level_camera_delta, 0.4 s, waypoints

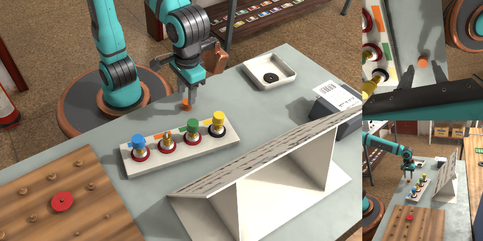R 10 609 614, 0 100 0, -53 0 85, 44. Camera 664, -1 76 65, 100 1 0

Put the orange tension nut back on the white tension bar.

R502536501500500500500
